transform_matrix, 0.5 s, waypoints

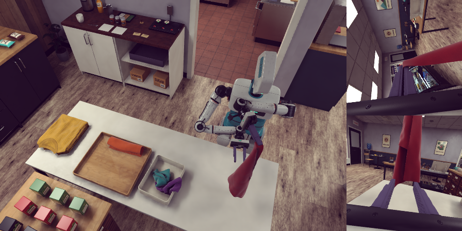R 462 22 224, 98 21 -5, 21 -98 -1, 52. L 595 60 657, 81 58 -13, -11 -7 -99, 2. Base. Camera 1398 -112 1721, -59 -23 -77, -36 93 -1
right matrix: 0.046 0.207 0.977 0.462 0.004 -0.978 0.207 0.022 0.999 -0.006 -0.046 0.224; gripper: 0.052
left matrix: 0.581 -0.110 0.807 0.595 -0.814 -0.065 0.577 0.060 -0.011 -0.992 -0.128 0.657; gripper: 0.002
base: 0.000 0.000 0.000

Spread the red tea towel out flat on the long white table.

right matrix: 0.060 0.075 0.995 0.469 0.002 -0.997 0.075 0.029 0.998 -0.003 -0.060 0.218; gripper: 0.057
left matrix: 0.634 0.041 0.772 0.599 -0.735 -0.280 0.618 0.064 0.241 -0.959 -0.147 0.660
